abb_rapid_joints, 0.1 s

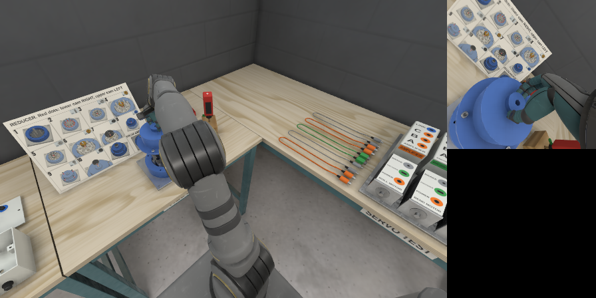R joints -6 22 -25 83 27 42 -29, 589 -88 219, 0 0 -100, 100 0 0, 35, tips 13 15 105, 20 63 105, 5 63 105. Torso joints 516. Base. Camera 1 105 670, 52 -47 -71, -67 -75 0
MoveAbsJ [-6.3,22.4,-25.4,83.4,26.9,42.2,-28.8], vmax, fine, tool0;
g_MoveTo 35.3;
Set_thumb [13.1,14.9,104.5];
Set_index [20.2,62.8,105.3];
Set_middle [4.9,62.8,105.4];
Set_torso [515.6];
Set_base [0.0,0.0,0.0];

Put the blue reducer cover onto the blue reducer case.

MoveAbsJ [-6.3,22.6,-24.9,85.5,27.5,39.6,-29.5], vmax, fine, tool0;
g_MoveTo 20.3;
Set_thumb [14.0,33.1,100.6];
Set_index [19.1,52.5,103.4];
Set_middle [4.7,52.5,102.4];
